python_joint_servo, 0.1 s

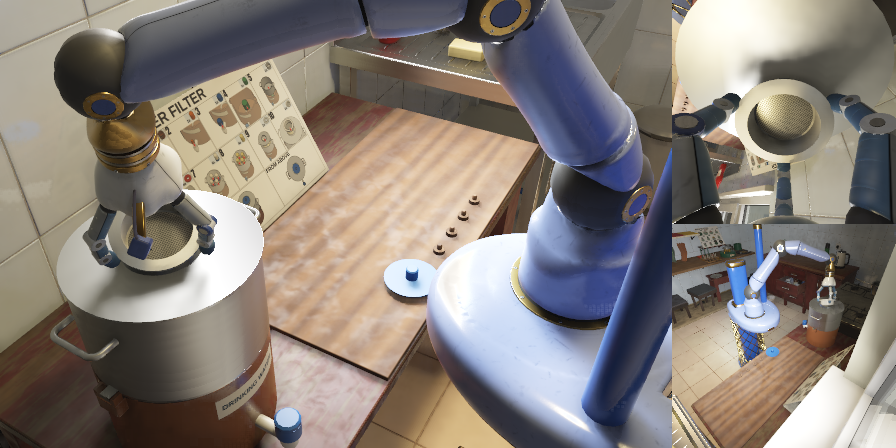R joints -74 33 -25 77 -9 73 31, 409 390 338, 29 -21 -93, 88 44 18, 103, tips 0 -61 147, 52 30 146, -50 29 146. Torso joints 585. Base. Camera -148 672 805, 54 -57 -62, -73 -68 -1
arm.servo_j([-1.297, 0.568, -0.437, 1.348, -0.149, 1.267, 0.538])
arm.gripper.move(0.103)
arm.move_thumb(0.000, -0.061, 0.147)
arm.move_index(0.052, 0.030, 0.146)
arm.move_middle(-0.050, 0.029, 0.146)
torso.move(0.585)
base.move(0.000, 0.000, 0.000)

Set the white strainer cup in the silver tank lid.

arm.servo_j([-1.253, 0.566, -0.415, 1.325, -0.099, 1.286, 0.494])
arm.gripper.move(0.088)
arm.move_thumb(0.000, -0.056, 0.147)
arm.move_index(0.046, 0.026, 0.147)
arm.move_middle(-0.045, 0.026, 0.147)
